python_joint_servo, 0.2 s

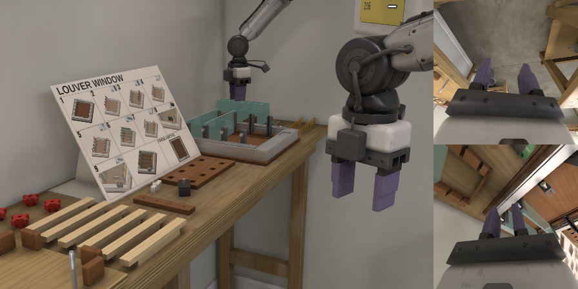R joints -14 96 -36 88 102 -41 -28, 282 -672 130, 0 0 -100, -33 94 0, 24. L joints 30 91 -65 137 63 -66 87, 266 400 200, 0 1 -100, -57 82 1, 52. Torso joints 591. Base. Camera 527 1003 453, -10 -95 -28, -99 10 0
right.servo_j([-0.239, 1.675, -0.621, 1.531, 1.776, -0.723, -0.490])
right.gripper.move(0.024)
left.servo_j([0.532, 1.594, -1.142, 2.386, 1.106, -1.157, 1.512])
left.gripper.move(0.052)
torso.move(0.591)
base.move(0.000, 0.000, 0.000)

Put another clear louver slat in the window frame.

right.servo_j([-0.242, 1.687, -0.663, 1.477, 1.856, -0.694, -0.429])
